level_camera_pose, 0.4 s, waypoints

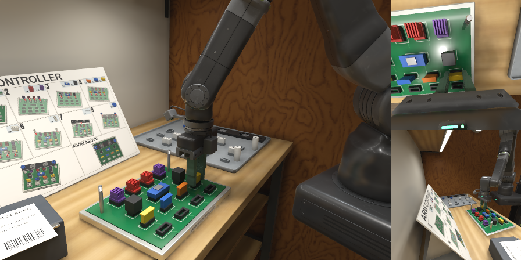R 15 333 622, 0 100 0, 53 0 85, 30. Base. Camera 375, 1 32 95, 100 -4 0
R504583406500600500553500585030 B500500500

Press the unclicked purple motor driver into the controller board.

R504583405500600500553500585043
